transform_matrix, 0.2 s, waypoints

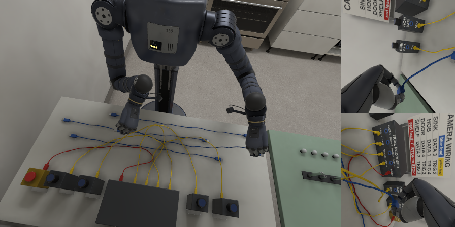R 443 -117 192, 20 -61 -76, 95 32 -1, 4, tips 14 34 125, 15 61 126, 7 45 63, -10 42 57, -22 42 51. L 448 465 200, 20 62 -76, -95 32 0, 3, tips 14 -35 124, 15 -61 125, 7 -45 63, -10 -41 57, -22 -41 51. Base. Camera 698 86 850, -49 -1 -87, -14 99 7
right matrix: -0.252 0.946 0.205 0.443 0.721 0.324 -0.613 -0.117 -0.646 -0.007 -0.764 0.192; gripper: 0.004; thumb: 0.014 0.034 0.125; index: 0.015 0.061 0.126; middle: 0.007 0.045 0.063; ring: -0.010 0.042 0.057; little: -0.022 0.042 0.051
left matrix: -0.241 -0.949 0.205 0.448 -0.722 0.316 0.616 0.465 -0.649 0.001 -0.761 0.200; gripper: 0.003; thumb: 0.014 -0.035 0.124; index: 0.015 -0.061 0.125; middle: 0.007 -0.045 0.063; ring: -0.010 -0.041 0.057; little: -0.022 -0.041 0.051
base: 0.000 0.000 0.000

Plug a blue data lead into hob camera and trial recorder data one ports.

right matrix: -0.536 0.719 0.443 0.494 0.549 0.695 -0.464 -0.010 -0.642 -0.006 -0.767 0.230; gripper: 0.000; thumb: 0.017 0.056 0.117; index: 0.019 0.041 0.119; ring: -0.011 0.042 0.057; little: -0.021 0.040 0.052
left matrix: -0.530 -0.721 0.447 0.494 -0.549 0.693 0.466 0.371 -0.646 0.002 -0.763 0.236; gripper: 0.000; thumb: 0.017 -0.053 0.118; index: 0.018 -0.043 0.118; middle: 0.007 -0.044 0.063; little: -0.021 -0.041 0.051
